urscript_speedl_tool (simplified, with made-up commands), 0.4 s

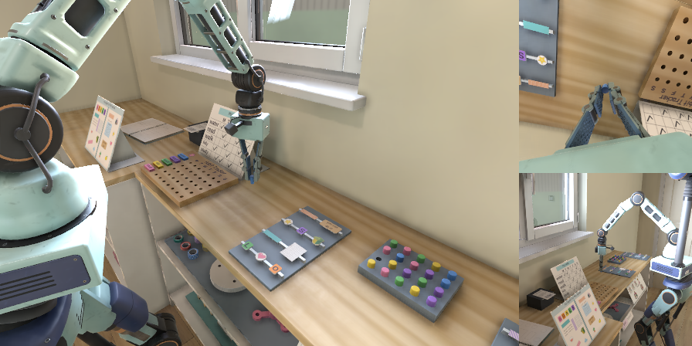R -31 426 784, 0 100 0, -93 0 36, 14. Base. Camera 1281, -1 48 88, 100 2 0

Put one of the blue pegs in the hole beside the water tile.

speedl(in_tool([-0.089, 0.214, 0.002, 0.00, -0.01, 0.16]), a=5)
rq_move(241)
set_base([0.000, 0.000, 0.000])
